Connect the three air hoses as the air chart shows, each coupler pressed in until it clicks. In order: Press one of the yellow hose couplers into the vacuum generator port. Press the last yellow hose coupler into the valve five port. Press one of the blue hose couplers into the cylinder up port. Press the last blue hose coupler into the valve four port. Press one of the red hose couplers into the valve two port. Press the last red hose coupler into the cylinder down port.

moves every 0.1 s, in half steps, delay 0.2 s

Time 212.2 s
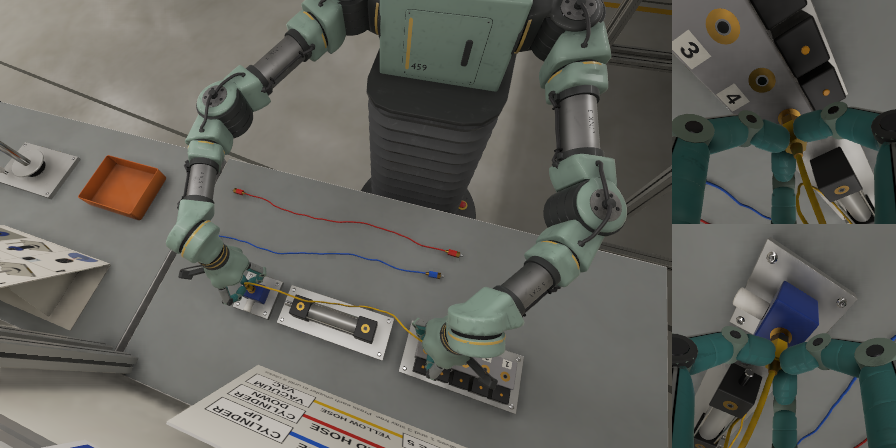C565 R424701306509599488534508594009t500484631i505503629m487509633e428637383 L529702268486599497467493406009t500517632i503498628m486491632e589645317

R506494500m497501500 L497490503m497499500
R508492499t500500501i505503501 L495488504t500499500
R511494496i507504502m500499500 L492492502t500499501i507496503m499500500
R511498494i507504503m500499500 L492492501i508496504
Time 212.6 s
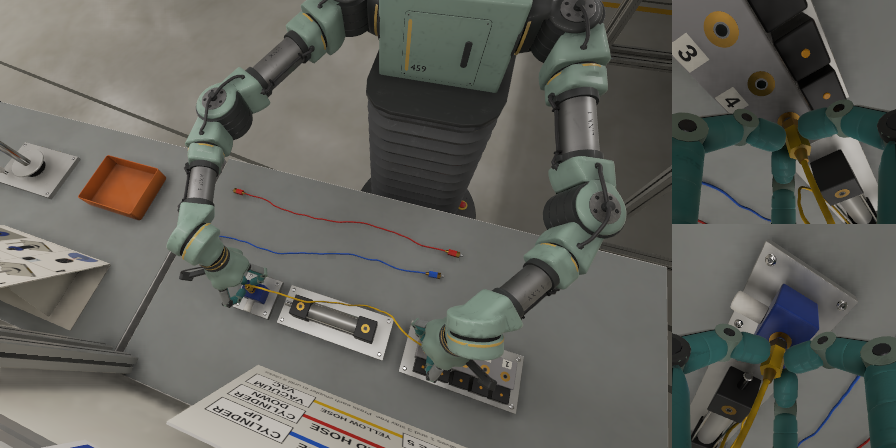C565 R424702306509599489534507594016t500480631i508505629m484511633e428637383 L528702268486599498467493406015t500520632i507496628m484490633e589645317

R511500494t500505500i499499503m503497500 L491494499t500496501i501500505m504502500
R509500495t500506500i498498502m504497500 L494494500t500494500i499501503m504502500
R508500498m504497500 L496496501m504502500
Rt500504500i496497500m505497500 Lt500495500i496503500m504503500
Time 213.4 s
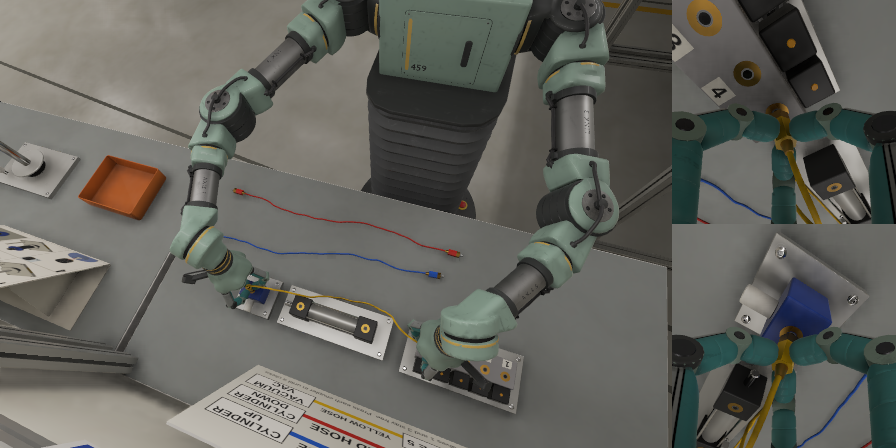C565 R426702304509599489534508594012t500486633i512506633m487507634e430637381 L526701267486599498467493406012t500514633i511494633m486492633e586644317

R501512504t500516488i478487479m521488481 L503510503t500487491i482510484m518509486
R503516503t500515489 L503516503t500486491i480512482m519510485
R503522503 L503522503t500485489i478513479m521511482
R503524503m521489482 L501526504
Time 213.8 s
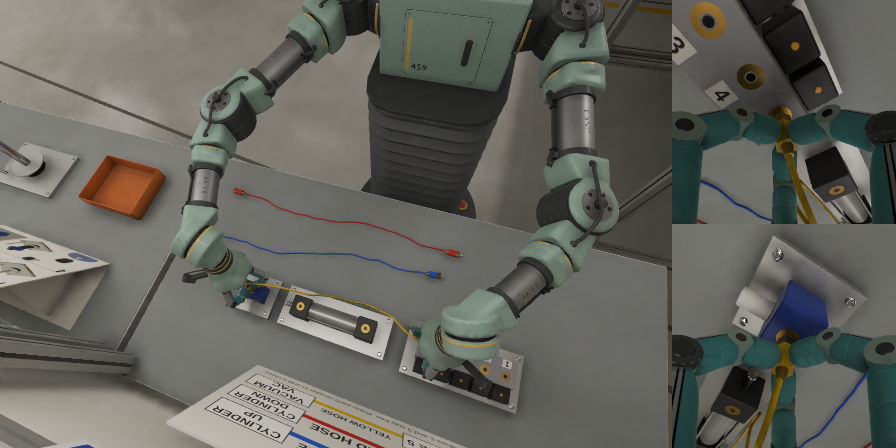C565 R425703304509599489534508594009t500488631i511506632m488506631e430638381 L527702268486599497467493406009t500512631i510494632m488493631e586645318

R503526501 L501526502t500485490
hold
hold
hold
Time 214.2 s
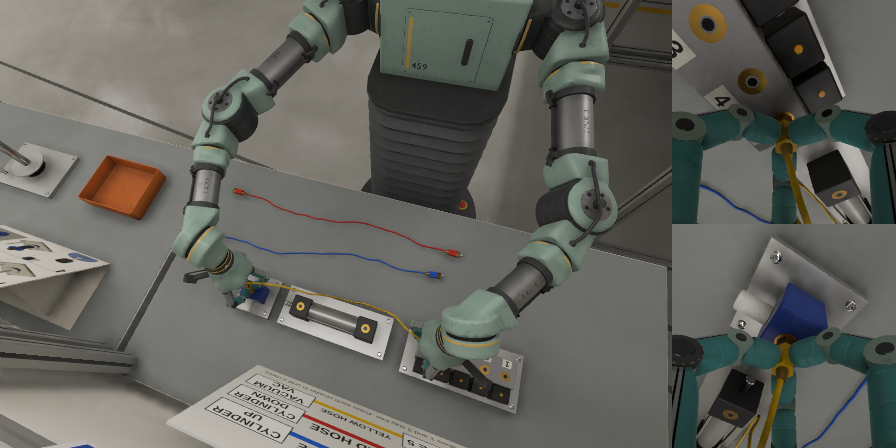C565 R425704304509599488534508594009t500488631i511506631m488507631e430639381 L527704268486599497467493406009t500512630i510494631m488493631e586646318

Rt500508495i488493491m512493492 Lt500492495i488507491m512507492
R503516503t500500501i499500500m501500500 L501514502t500501500i499500500m501500500
R503512503t500498500i501501500m499500500 L501512502t500502500i501499500m499500500
R503508503t500497500i502502500m498501500 L503508503t500503500i502499500m498499500
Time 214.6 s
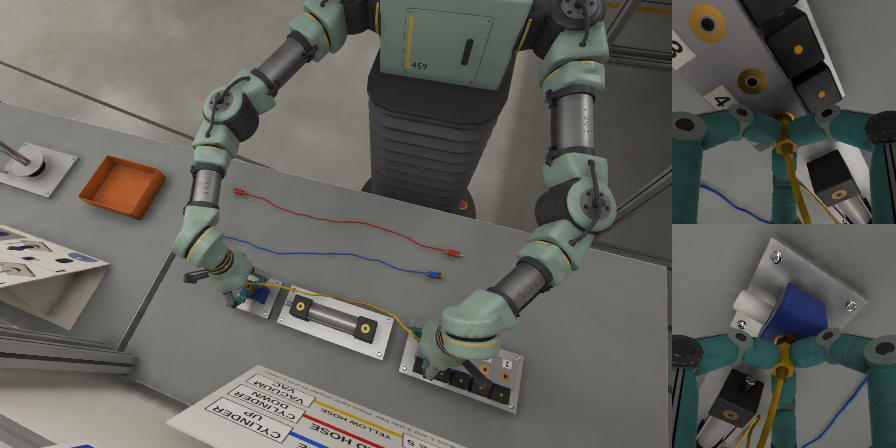C565 R425704304509599488534508594009t500488631i511506631m488506631e430639381 L527704268486599497467493406009t500512630i510494631m487493631e586646318

R501492504t500497499i504502500m497502500 L505494503t500503500i504498500m497498500
R500474506t500492501i508504501m493504501 L508478506t500508501i509495501m493496501
R497458511t500490501i511505501m489507501 L508466506t500510502i511494501m490494501
R496450514i508504501m492505501 L511456507m492495501
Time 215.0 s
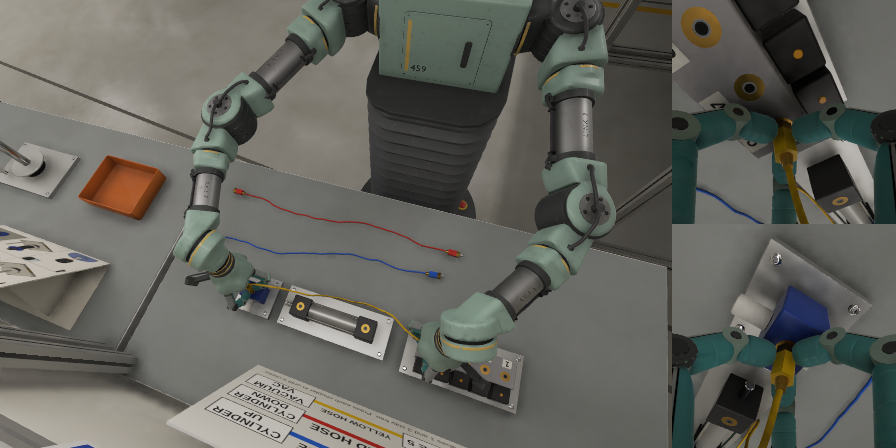C565 R425705304509599489534507594018t500483631i515509631m485508631e429638381 L527705267486599498467493406018t500517631i514492631m484491631e587646318

R490442522501498502500t500495501m496503501 L517446507t500505501m497498501
R485436530501496504500t500500501i499500500m501499501 L523440512499500498500t500500501i500500501m502501501
R479436545504492507500i499500500 L527438525500504494500i499501500
R477444558506488513500 L526440542499508490500t500499500m502501500e529462493
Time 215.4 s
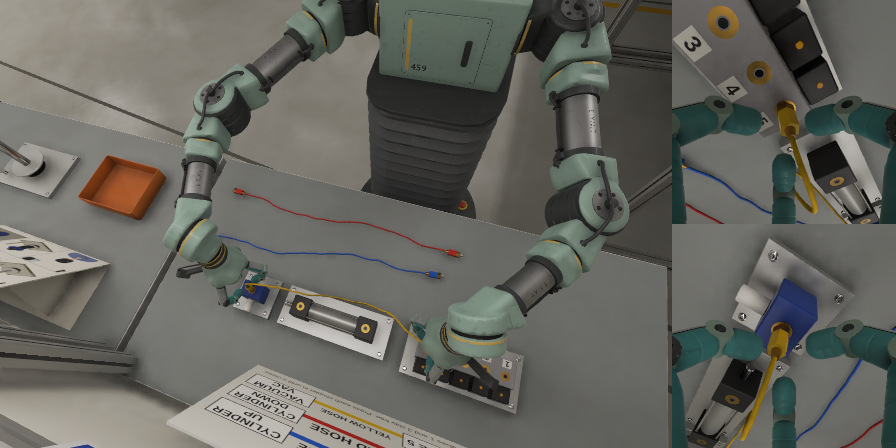C565 R423696307508599489533508594035t500475632i522512632m478513632e426633385 L529696268486599497467493406035t500525632i522487632m477487632e591642317

R477458571511482520500 L521450565498512482500e521458493
R475472578512478525500 L514464582498516475500
R473484580516474529500 L505478593498518469500
R470492577518472530500 L498490597499520465500
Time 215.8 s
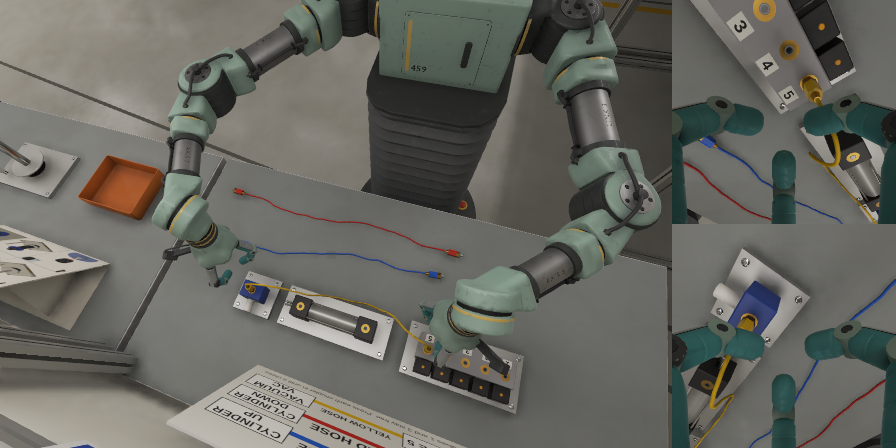C565 R418688318498600494523506597032t500476633i521512632m479512633e420627393 L533688277495600497460495408032t500524633i521488632m479488633e597635315

R471502573519472532500 L494500597498522463500
R469506567519472532500 L492506591498522463500
R468514563519472532500 L492512585498522463500
R466518557521470531500 L490518579498522463500
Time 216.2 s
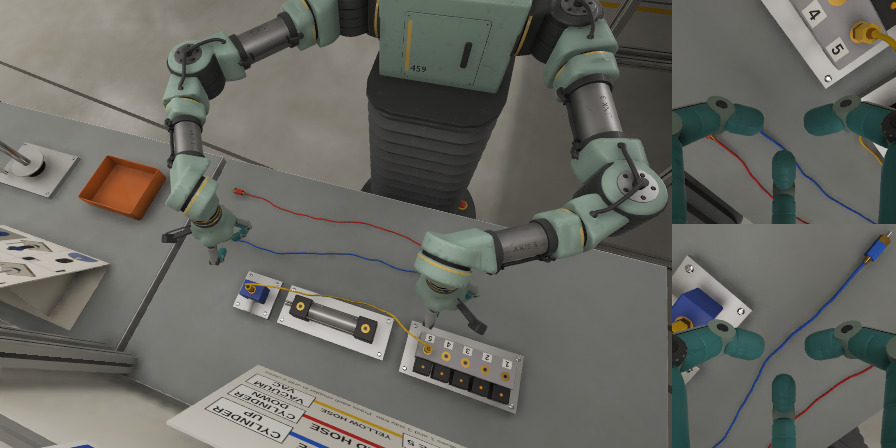C565 R412688331480598503506499600032t500476633i521512632m479512633e416623400 L532687294516599494449503414032t500524633i521488632m479488633e592629315

R464524552521470531500 L488526573498522463500
R462530546519472532500 L484530566498522463500
R461538542518472530500 L482538561498522463500
R461542536518472530500 L481544557496520463500
